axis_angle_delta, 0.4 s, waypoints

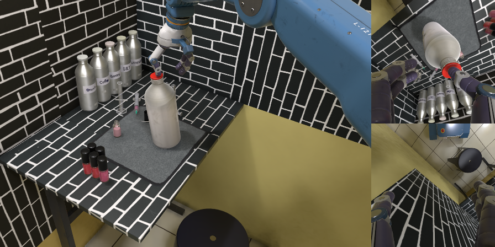R 547 -225 443, 0 0 -100, 0 100 0, 126, tips 0 -75 146, 12 74 147, -12 74 147. L 750 354 272, 19 5 -98, -19 98 1, 51, tips 0 33 145, 12 -34 147, -12 -34 147. Camera -39 563 703, 75 -26 -61, -28 -96 7

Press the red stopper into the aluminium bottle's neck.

right position: 0.1 0.0 -0.1; rotation: -0.25 0.97 0.00 0.1
left position: 0.0 -0.3 -0.3; rotation: -1.00 0.08 -0.06 0.6; gripper: 5.1; thumb: 0.0 0.1 0.1; index: 0.0 -0.1 0.0; middle: 0.0 0.0 0.0
